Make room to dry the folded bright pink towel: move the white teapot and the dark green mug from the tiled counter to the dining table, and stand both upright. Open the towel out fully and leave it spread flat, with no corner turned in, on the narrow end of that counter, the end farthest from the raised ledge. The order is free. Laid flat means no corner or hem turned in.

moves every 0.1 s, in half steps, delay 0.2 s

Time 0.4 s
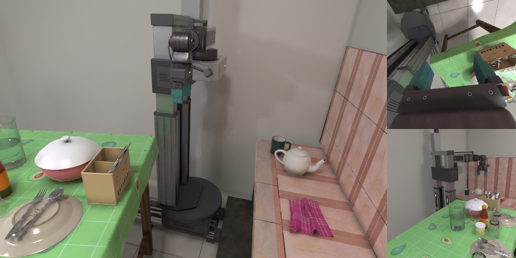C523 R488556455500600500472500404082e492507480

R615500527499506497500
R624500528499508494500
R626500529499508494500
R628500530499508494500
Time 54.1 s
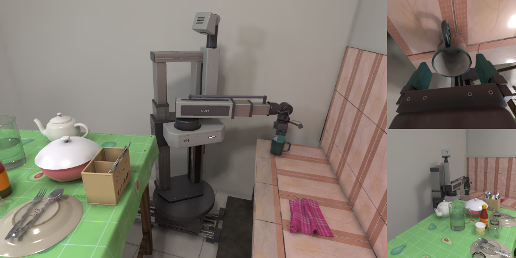C523 R633651567500600500473500404094e608602566

R500508500
R500508500
R500510500
R500510500
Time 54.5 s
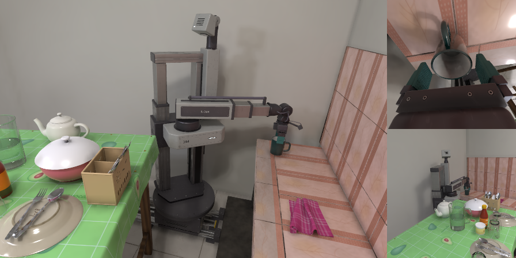C523 R633652567500600500473500404094e608603566

R500510500
R500510500
R500512500
R500512500
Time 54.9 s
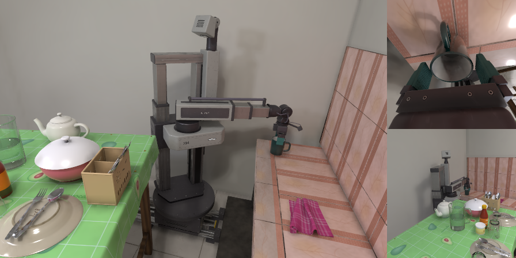C523 R633654567500600500473500404094e608605566

R500512500
R500510500
R500510500
R500510500
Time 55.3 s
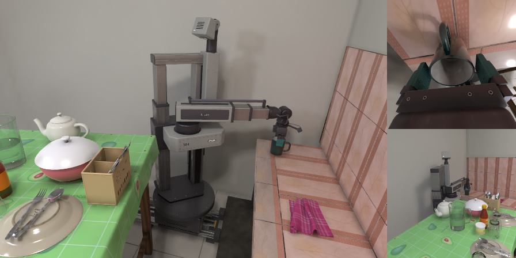C523 R633657567500600500473500404094e608608566

R500510500
R500510500
R500510500
R500510500
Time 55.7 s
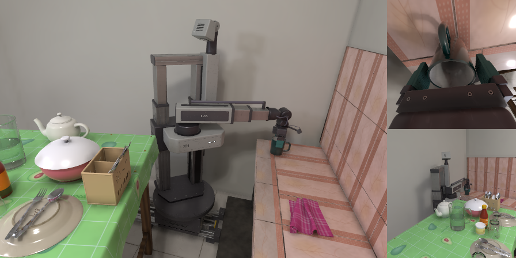C523 R633659567500600500473500404094e608610566

R500508500
R500508500
R500506500
R500506500
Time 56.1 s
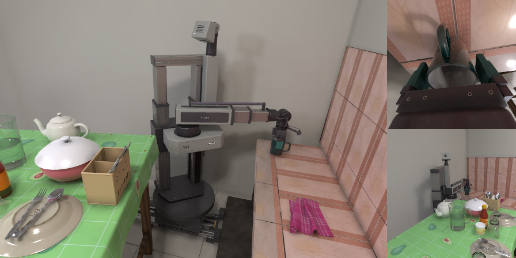C523 R633661567500600500473500404094e608612566

R500506500
hold
R500504500
hold
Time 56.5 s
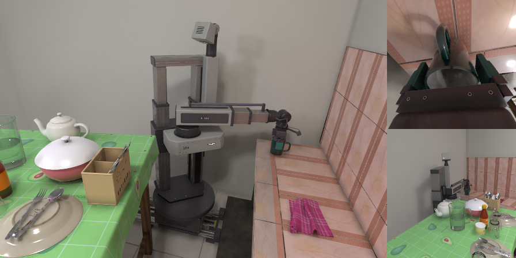C523 R633662567500600500473500404094e608613566

R500502500
hold
hold
R500502500500500500466
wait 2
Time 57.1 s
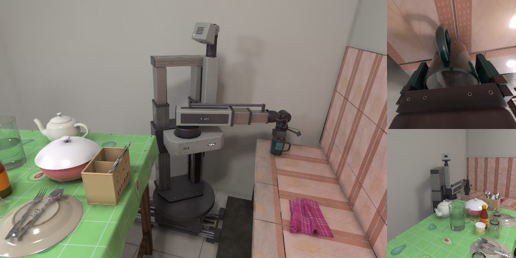C523 R633663567500600500473500404094e608614566

hold
hold
hold
hold
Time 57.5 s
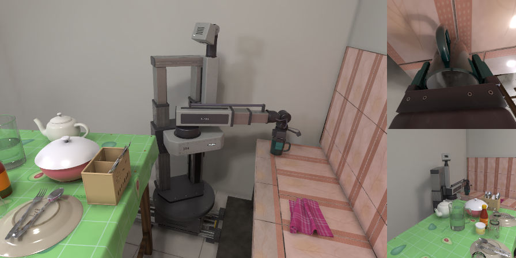C523 R633663567500600500473500404080e608614566

hold
R500498500
R500494500
R500484500e500484500
R500474500e500474500
R500464500e500464500
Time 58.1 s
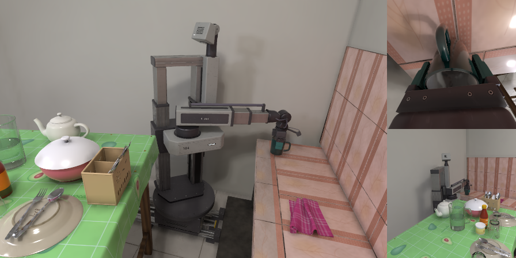C523 R633662567500600500473500404080e608614566

R500454500e500460500
R500444500e500454500
R500438500e500454500
R500438500e500454500
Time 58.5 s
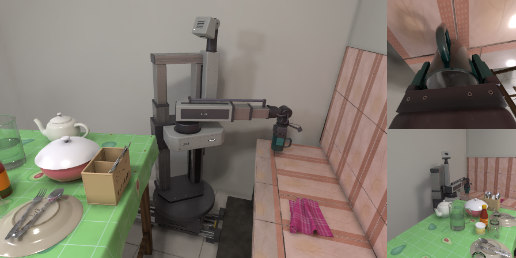C523 R633654567500600500473500404080e608607566

R500440500e500454500
R500438500e500454500
R500438500e500454500
R500438500e500454500
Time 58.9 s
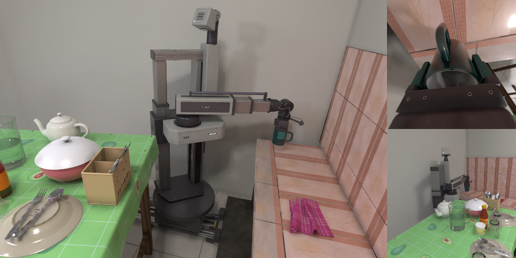C523 R633644567500600500473500404080e608597566

R500440500e500454500
R500440500e500454500
R500440500e500454500
R500438500e500454500
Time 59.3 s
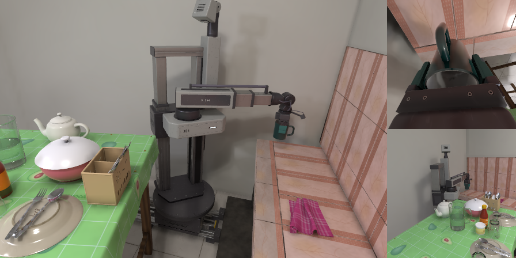C523 R633634567500600500473500404080e608587566

R500438500e500454500
R500438500e500454500
R500440500e500454500
R500438500e500454500
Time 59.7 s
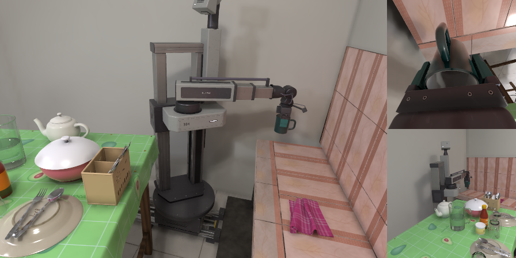C523 R633625567500600500473500404080e608577566

R499440502e500454500
R499438502e500454500
R500440500e500454500
R500444500e500454500
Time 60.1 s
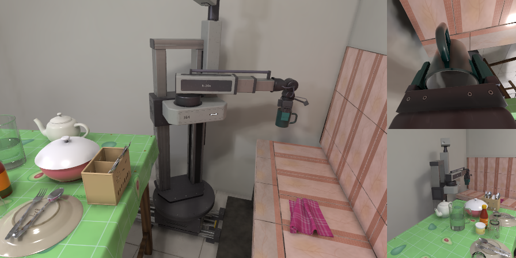C523 R633615567500600500473500404080e608567566

R498450499e500454500
R498462499e500464500
R500476500e500478500
Re500494500
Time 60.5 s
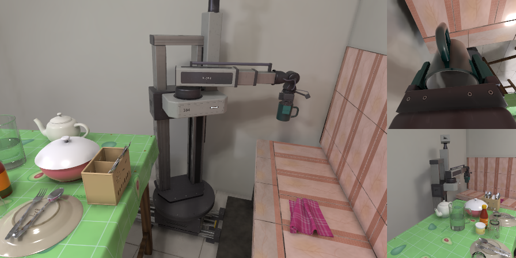C523 R633604567500600500473500404080e608557566

hold
hold
R487500486500506500500
R473500469500512500500
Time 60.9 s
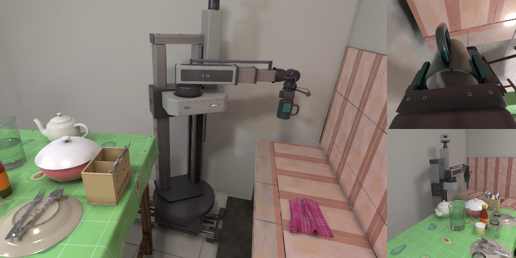C523 R633603567500600500473500404080e608554566

R453500448500522500500
R439500433500528500500
R425500419500534500500
R415500405500540500500
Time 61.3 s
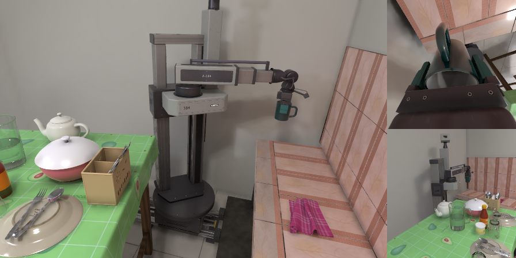C523 R626603559500600501462501407080e603554561

R412500402499542502500
R412500402497542501500
R410500401497542501500
R410500401499542502500
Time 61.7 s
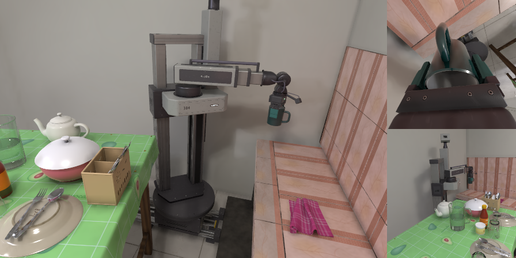C523 R609603540500600501438501422080e586554546

R410500401499542502500
R411500400499542502500
R411500400497542501500
R412500402497542501500
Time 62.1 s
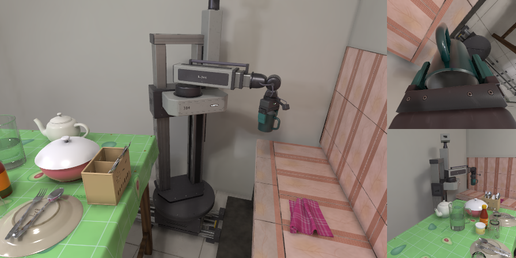C523 R590603519501600501417501444080e569554531

R412500402499542502500
R412500402499542502500
R408500402499542502500
R404500407498542503500
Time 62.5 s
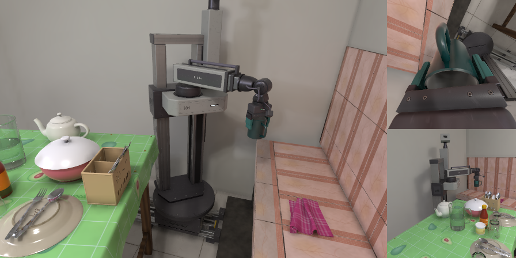C523 R572603499501600501404501472080e554554516

R400500413498540503500
R393500419499542502500
R388500427499542502500
R385500435498542503500
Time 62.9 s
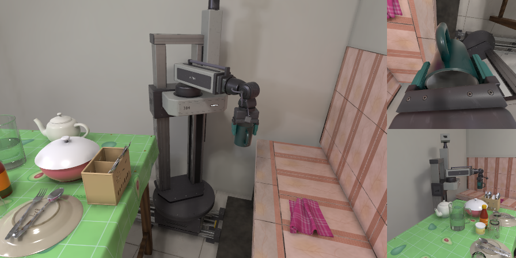C523 R552603480501600501400501502080e539554501

R382500442498542503500
R376500448499542502500
R373500458499542502500
R371500469499542502500
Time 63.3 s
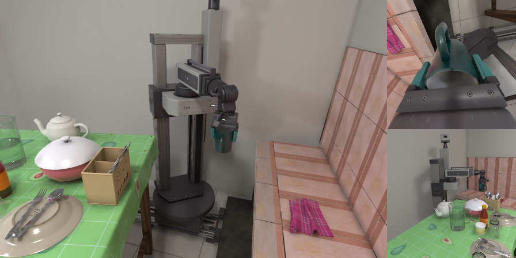C523 R527603467501600501405501532080e521554491

R369500478499542502500
R369500485501542503500
R368500494501542503500
R367500503499540504500
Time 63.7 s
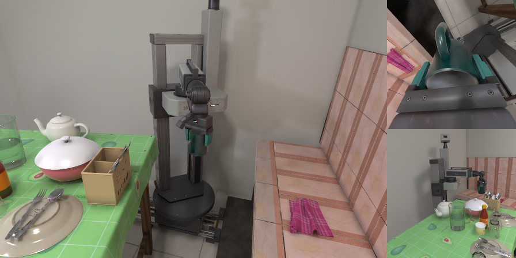C523 R500603461502600500419501559080e500554486

R367500512499540504500
R369500521501542503500
R370500529499544502500
R373500539501542503500
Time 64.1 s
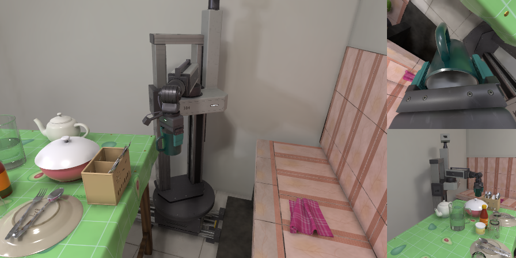C523 R473603462501600500440500580080e480554486

R376500548501542503500
R379500555502542501500
R383500563502542501500
R386500567501540503500
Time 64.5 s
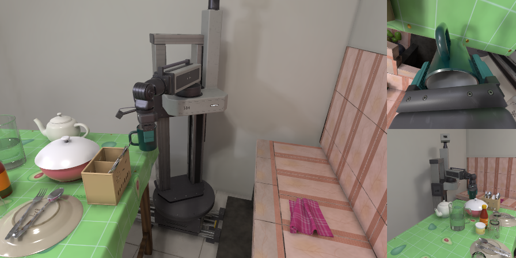C523 R450603469501600500464501593080e460554492

R398500563501536503500
R412500556501532503500
R433500544502526501500
R452500530502518501500
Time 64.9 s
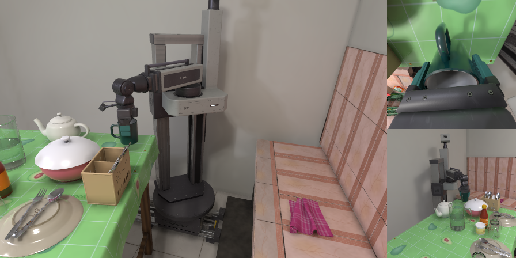C523 R425603484501600499495501600080e442554502

R475500515502510501500
R489500505
hold
hold
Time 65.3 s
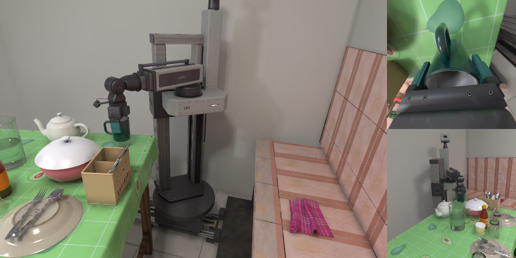C523 R416603489501600500506500600080e434554507

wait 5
R500502500
R500504500
R500506500
R500506500
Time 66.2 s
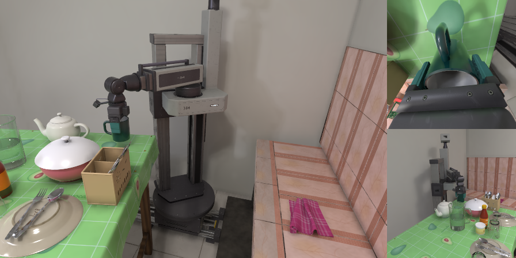C523 R416603489500600500506500600080e434554507

R500506500
R500506500
R500506500
R500508500
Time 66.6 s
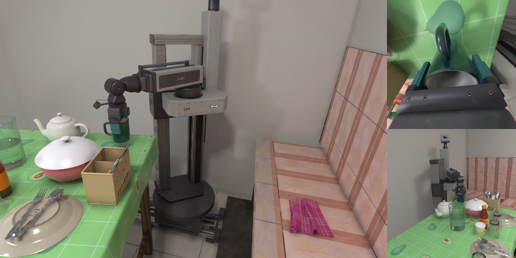C523 R416604489500600500506500600080e434555507

R500508500
R502510501e503512499
R502510501e503512499
R500510500e501512498
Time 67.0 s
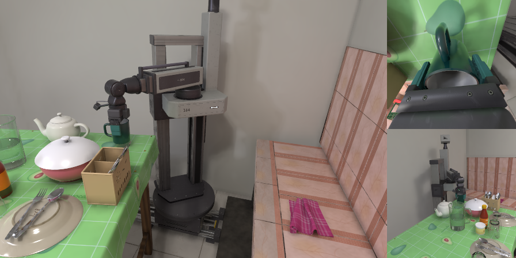C523 R416606489500600500506500600080e434557507

R498510499e501512498
R500510500e501512498
R500510500e502512501
R500510500e503512499
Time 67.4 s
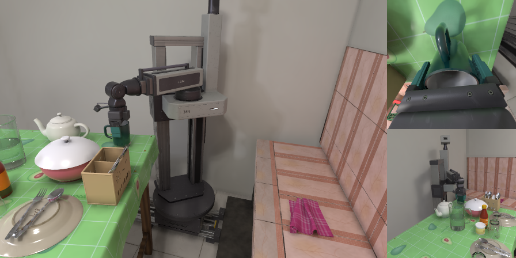C523 R416608489500600500506500600080e434559507

R500510500e501512498
R500512500e502514501
R500512500e502514501
R500510500e502512501
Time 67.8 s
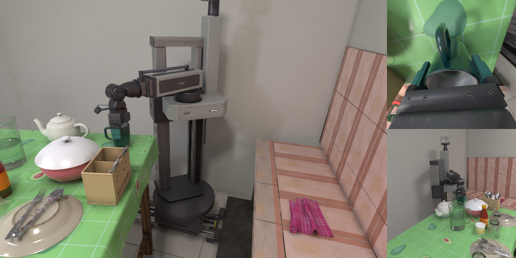C523 R416610489500600500506500600080e434561507

R500510500e502512501
R500510500e502512501
R500510500e502512501
R500508500e502510501
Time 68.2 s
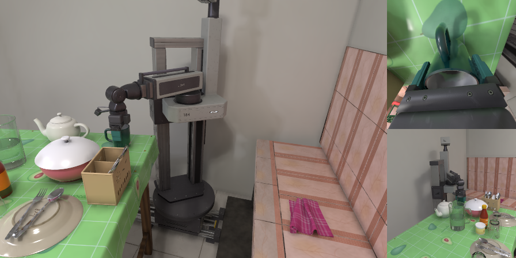C523 R416612489500600500506500600080e434563507

R500498500e500498500
hold
hold
hold
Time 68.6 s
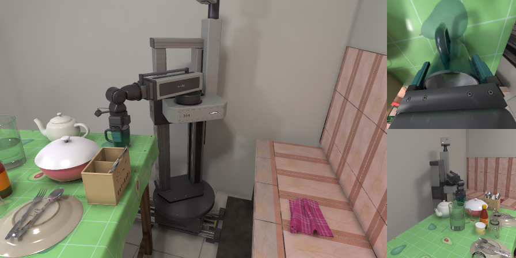C523 R416613489500600500506500600080e434565506

hold
R500500500500500500514
hold
hold
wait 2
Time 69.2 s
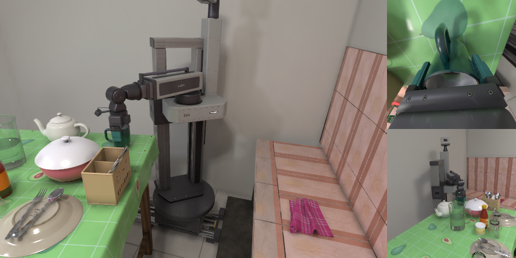C523 R416613489500600500506500600080e434564507

hold
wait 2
R500498500
R500486500e500486500
R500470500e500470500
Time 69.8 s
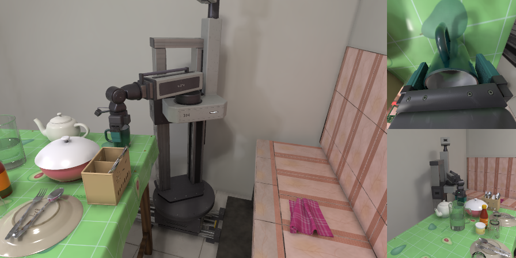C523 R416613489500600500506500600094e434564507

R500454500e500458500
R500446500e500454500
R500444500e500454500
R500450500e500454500
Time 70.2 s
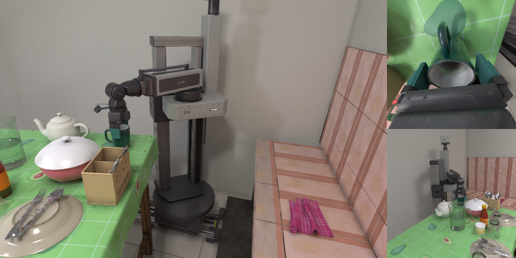C523 R416609489500600500506500600094e434559507

R500464500e500464500
hold
hold
hold
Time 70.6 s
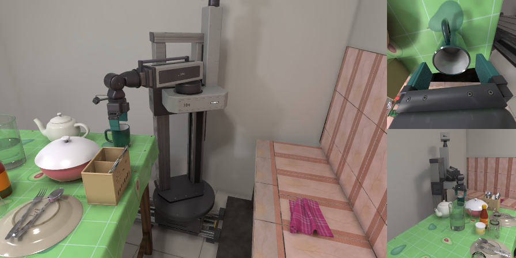C523 R416599489500600500506500600094e434549507

hold
R513500492500490500460
R528500481500478500460
R548500470500464500460
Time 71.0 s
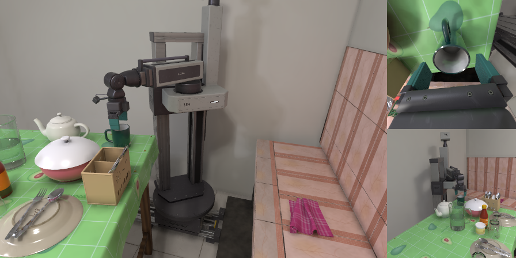C523 R416598489500600500506500600094e434549507

R563500461500452500500
R577500452500440500460
R588500444498434499460
R593500443499430497460
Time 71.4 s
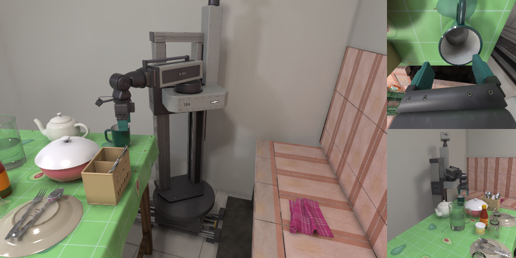C523 R423598485500600500487500599082e441549502

R596500445499428497460
R597500451498428499460
R601500456498430499460
R602500461498430499500
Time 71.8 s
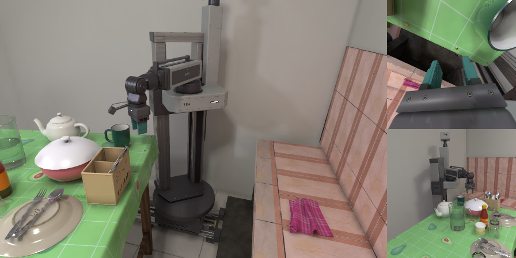C523 R444598472500600501437499578041e456549494

R604500465499428497500
R606500474501430498500
R607500479501430498500
R609500483499428497500
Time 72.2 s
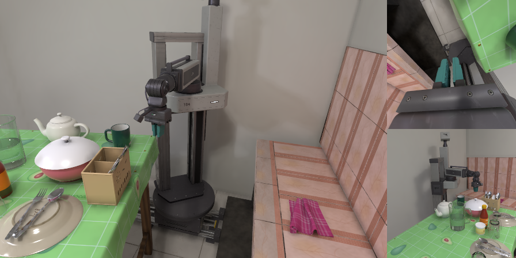C523 R466598464499600500407499537005e472549488

R610500486499428497500
R610500486498430499500
R610500486499430497500
R610500486499428497500
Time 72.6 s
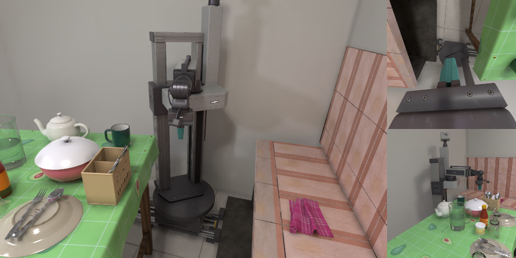C523 R488598460499600501401499486000e489549485

R610500486501428498500
R611500487501428498500
R611500487499428497500
R611500487499428497500
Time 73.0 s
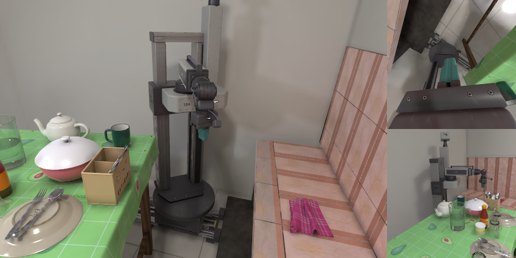C523 R511598457499600500420499439000e507549482

R610500486499430497500
R610500486501430498500
R608500488501430498500
R611500487499428497500
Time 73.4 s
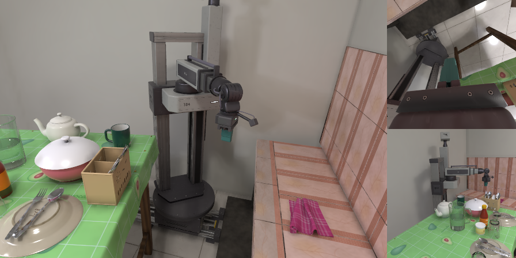C523 R534598455499600500461500408000e525549478

R610500486499428497500
R610500486500428500500
R610500486500430500500
R611500487501430498500
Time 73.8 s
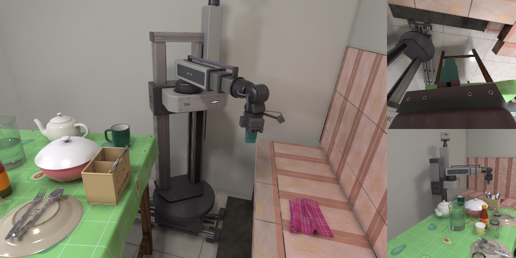C523 R557598452500600500512500401000e544549474

R610500486501430498500
R612500485499428497500
R610500486499430497500
R600500489501436498500
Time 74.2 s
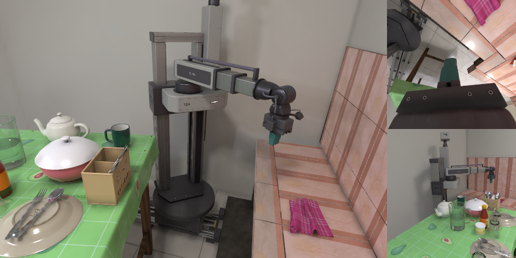C523 R579598450499600500558501419000e564549469

R587500490501444498500
R565500491499458497500
R546500493498470499500
R524500497500484500500
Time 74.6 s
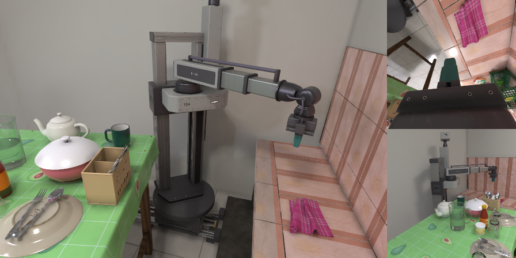C523 R600598447499600500589501454000e583549465

hold
hold
hold
R501502498
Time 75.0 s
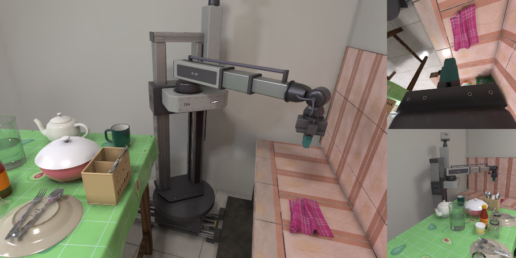C523 R607598447500600500594500467000e589549464

R500508500e500508500
R500516500e500516500
R500526500e500526500
R500534500e500534500
